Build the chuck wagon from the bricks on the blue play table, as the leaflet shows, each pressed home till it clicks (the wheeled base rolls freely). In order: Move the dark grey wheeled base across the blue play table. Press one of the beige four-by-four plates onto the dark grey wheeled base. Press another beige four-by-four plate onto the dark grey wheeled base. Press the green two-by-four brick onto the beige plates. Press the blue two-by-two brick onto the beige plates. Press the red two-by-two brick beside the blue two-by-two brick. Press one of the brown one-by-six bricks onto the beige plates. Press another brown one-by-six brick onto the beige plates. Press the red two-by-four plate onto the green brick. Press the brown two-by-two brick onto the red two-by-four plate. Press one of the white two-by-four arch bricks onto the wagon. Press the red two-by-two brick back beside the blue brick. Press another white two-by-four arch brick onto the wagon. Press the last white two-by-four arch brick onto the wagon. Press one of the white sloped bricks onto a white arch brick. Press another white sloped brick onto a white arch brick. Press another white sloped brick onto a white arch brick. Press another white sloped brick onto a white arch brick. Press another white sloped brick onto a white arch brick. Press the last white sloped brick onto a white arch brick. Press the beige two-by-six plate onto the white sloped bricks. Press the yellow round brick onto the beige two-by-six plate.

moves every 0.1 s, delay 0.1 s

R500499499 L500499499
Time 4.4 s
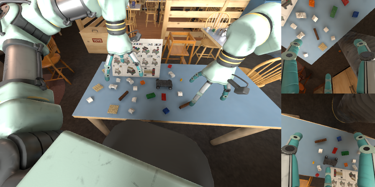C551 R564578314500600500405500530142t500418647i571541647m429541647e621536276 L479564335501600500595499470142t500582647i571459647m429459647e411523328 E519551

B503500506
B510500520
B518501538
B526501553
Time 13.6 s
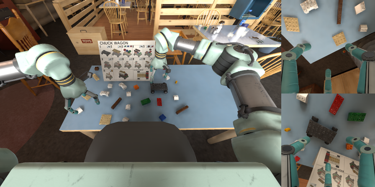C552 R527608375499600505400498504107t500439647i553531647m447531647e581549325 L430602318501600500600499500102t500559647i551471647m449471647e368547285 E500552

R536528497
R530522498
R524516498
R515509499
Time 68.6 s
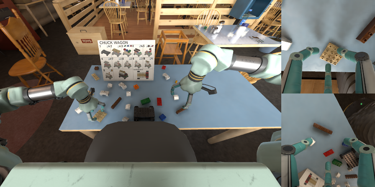C551 R556605326500600500409500459093t500446646i547527646m452527647e620545297 L430632318500600500585500553055t500536646i531482647m469482647e368564286 E500552

hold
hold
L500498499
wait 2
Lt500502501i502499500m498499500
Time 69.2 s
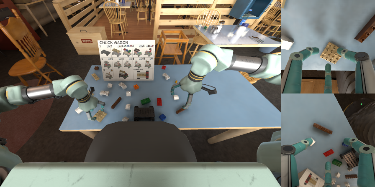C551 R556605326500600500409500459093t500446646i547527646m452527647e620545297 L430631318500600501585500553055t500536646i531482647m469482647e368563287 E500552

Lt500511504i510494503m489494503
Lt500526504i526485503m474485503
Lt500539500i530483501m470483501
Lt500531497i528484497m472484497
hold
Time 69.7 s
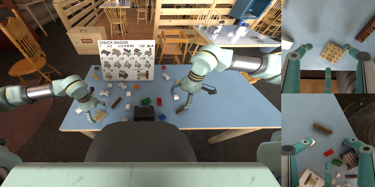C551 R556605326500600500409500459093t500446646i547527646m452527647e620545297 L430631318500600501585500553108t500562651i554469650m446469651e368563287 E500552

Lt500507498i509495497m491495497
hold
Lt500503499
Lt500497500i497501500m502501500
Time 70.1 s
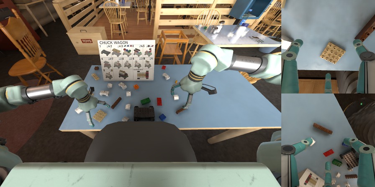C551 R556605326500600500409500459093t500446646i547527646m452527647e620545297 L430631318500600501585500553142t500581647i570460647m429460647e368563287 E500552

Lt500487500i490506500m510505500
Li490506500m510506500
Lt500491499i491505499m509505499
Lt500494499i491505499m509505499
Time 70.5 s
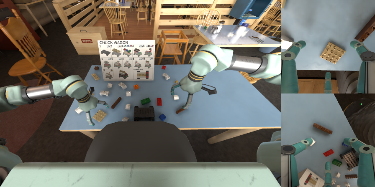C551 R556605326500600500409500459093t500446646i547527646m452527647e620545297 L430631318500600501585500553126t500570647i562465647m438464647e368563287 E500552

Lt500495500i490506500m510505500
Lt500495500i489506500m511506500
Lt500494500i489506500m511506500
Lt500492500i489506500m510506500
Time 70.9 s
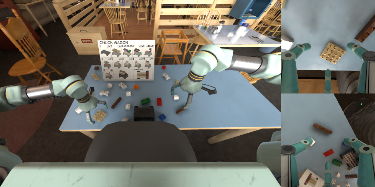C551 R556605326500600500409500459093t500446646i547527646m452527647e620545297 L430631318500600501585500553104t500563647i550471646m449471647e368563287 E500552

Lt500492500i489506497m510506498
Lt500492500i496503500
Lt500491500i496503498
Lt500491500m503502498
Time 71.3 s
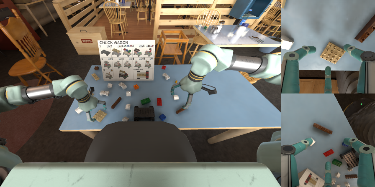C551 R556605326500600500409500459093t500446646i547527646m452527647e620545297 L430631318500600501585500553079t500553647i538478645m462478645e368563287 E500552

Lt500497499i497501499m503502499
Lt500498500i495503498m506503498
Lt500495497i500500499m500500499
Lt500496500i497502499m503502499
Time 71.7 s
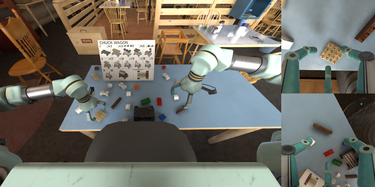C551 R556605326500600500409500459093t500446646i547527646m452527647e620545297 L430631318500600501585500553068t500546646i535480644m466480643e368563287 E500552

Lt500497498i502499500m498499500
Lt500499498
Lt500499498
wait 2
Lt500495496i494504491m506504491
Lt500489491i490506490m510506490
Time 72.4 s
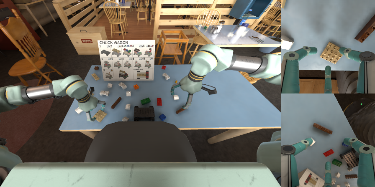C551 R556605326500600500409500459093t500446646i547527646m452527647e620545297 L430631318500600501585500553065t500541643i535480643m465480643e368563287 E500552

Lt500488491i490505492m510506492
Lt500492494i497501497m503502497
Li497502499m503502499
Lt500498499i497502500
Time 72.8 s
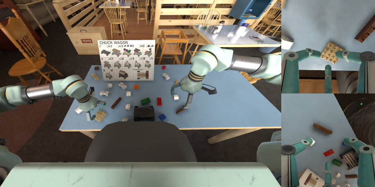C551 R556605326500600500409500459093t500446646i547527646m452527647e620545297 L430631318500600501585500553041t500528634i525485633m475486633e368563287 E500552

Lt500506504i495503498m505502498
Lt500507503i499501500m501500500
Lt500497498i499500500
Li501499501
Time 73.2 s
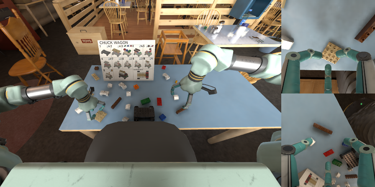C551 R556605326500600500409500459093t500446646i547527646m452527647e620545297 L430631318500600500585500553039t500532636i522488632m478487632e368563287 E500552

hold
hold
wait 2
L496500501
L491500503
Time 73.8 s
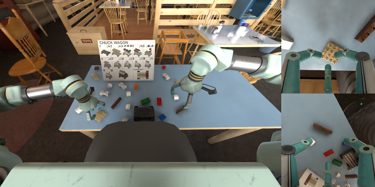C551 R556605326500600500409500459093t500446646i547527646m452527647e620545297 L430631318500600501585500553036t500526632i522487633m477487633e368563287 E500552

L484502507
L479504511
L476507512
L477510511
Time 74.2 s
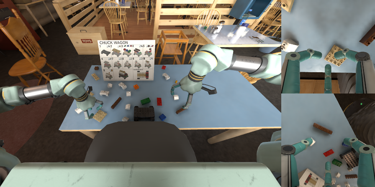C551 R556605326500600500409500459093t500446646i547527646m452527647e620545297 L425632321500600500585500553036t500526632i522487633m477487633e366563284 E500552

L484512507
L491513503
hold
hold
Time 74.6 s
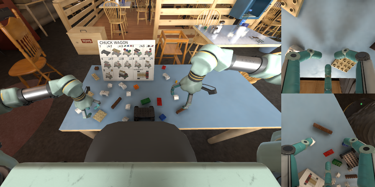C551 R556605326500600500409500459093t500446646i547527646m452527647e620545297 L420636323500600500585500553036t500526632i522487633m477487633e365563282 E500552

hold
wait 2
L500500500
hold
L500501500
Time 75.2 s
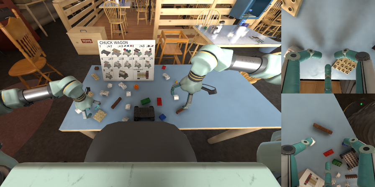C551 R556605326500600500409500459093t500446646i547527646m452527647e620545297 L420637324500600500585500553036t500526632i522487633m477487633e365564282 E500552

hold
L501500499
L501500499
L501500499
hold
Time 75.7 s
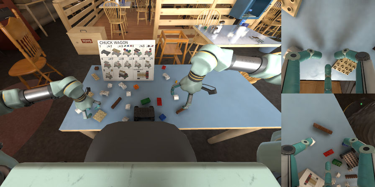C551 R556605326500600500409500459093t500446646i547527646m452527647e620545297 L420637324500600500585500553036t500526632i522487633m477487633e365564282 E500552

L500500499
L500500499
L500501499
L500501500
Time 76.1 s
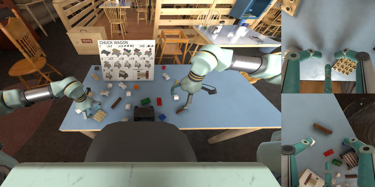C551 R556605326500600500409500459093t500446646i547527646m452527647e620545297 L420638324500600501585500553036t500526632i522487633m477487633e365565282 E500552

L500501500
hold
L500500499
L500500498
L500500498
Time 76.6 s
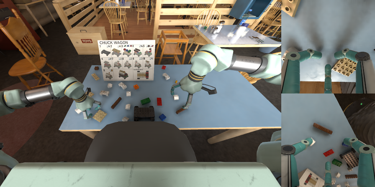C551 R556605326500600500409500459093t500446646i547527646m452527647e620545297 L420639324500600501585500553036t500526632i522487633m477487633e365565282 E500552

L501500499
L501501499
hold
hold
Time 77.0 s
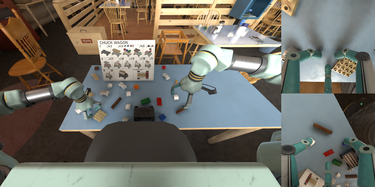C551 R556605326500600500409500459093t500446646i547527646m452527647e620545297 L420639324500600501585500553036t500526632i522487633m477487633e365565282 E500552

L500500499
L500500499
L500501499
hold
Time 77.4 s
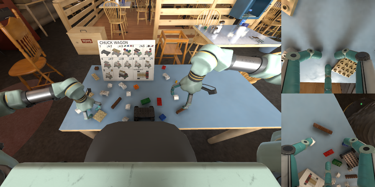C551 R556605326500600500409500459093t500446646i547527646m452527647e620545297 L420640324500600500585500553036t500526632i522487633m477487633e365565282 E500552

L500501499
hold
L501500500
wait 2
L500500499
Li500501500
Lm500501500
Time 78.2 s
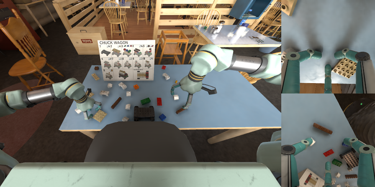C551 R556605326500600500409500459093t500446646i547527646m452527647e620545297 L420640324500600501585500553036t500526632i522487633m477487632e365566282 E500552

Li501501500
hold
L501498499
L501494499
L501487499m500500501
L501480499i500499500
L505476496500498500500
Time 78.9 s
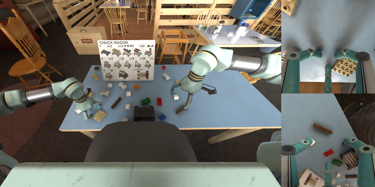C551 R556605326500600500409500459093t500446646i547527646m452527647e620545297 L420638324500600500585500553035t500525632i523488632m477487633e365565282 E500552

L512477492500494500500
L519481488500490500500
L525488486500487500500
L527492485500487500500
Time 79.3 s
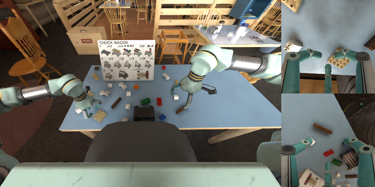C551 R556605326500600500409500459093t500446646i547527646m452527647e620545297 L424632321500600501581500558036t500525632i523487632m477487633e365563283 E500552

L527495485500487499500
L524496486500488499500
L519497488500490499500
L514497491
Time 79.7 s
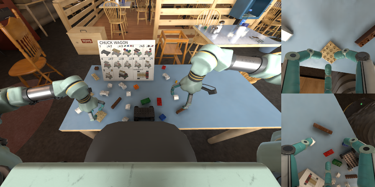C551 R556605326500600500409500459093t500446646i547527646m452527647e620545297 L432631317501600501573499569036t500525632i523487632m477487633e368565286 E500552

L507498495500496500500
hold
L501499499
hold
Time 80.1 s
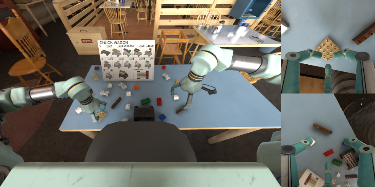C551 R555605326500600500409500459093t500446646i547527646m452527647e620545297 L434630316501600501569499572036t500525632i523487632m477487633e369566288 E500552

hold
Lt500501501
Lt500507506i506497506m495497505
Lt500524514i520488514m479488513
Lt500539514i533481514m467481514
Lt500545507i537479508m463478508
hold
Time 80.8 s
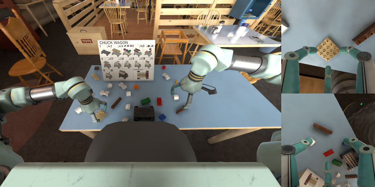C551 R556605326500600500409500459093t500446646i547527646m452527647e620545297 L434630316501600501569499572081t500550646i542476646m458476646e369566288 E500552

hold
Lt500505499i508495498m492496498
Lt500503499
Lt500499500m496498499
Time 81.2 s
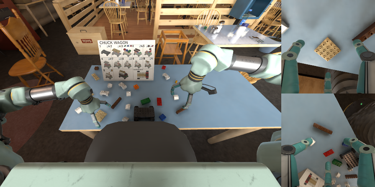C551 R556605326500600500409500459093t500446646i547527646m452527647e620545297 L434630316501600501569499572141t500580647i568461648m433461648e369566288 E500552

L500500499t500489500i494504500m506503500
L500502499t500486500i490506500m510506500
L500503499i491505499m510505499
L500504499t500494499i491505499m509505499
